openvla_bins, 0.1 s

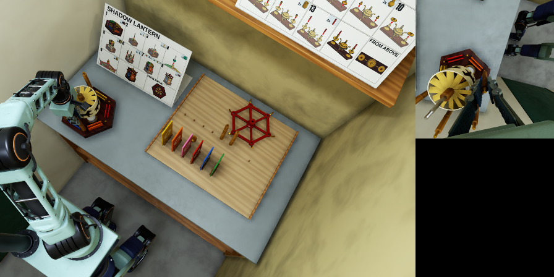R -514 -78 1205, -12 34 93, -4 94 -35, 15. Base. Camera 1321, 12 -33 -93

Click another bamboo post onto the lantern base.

128 128 128 128 128 128 57 128 128 128
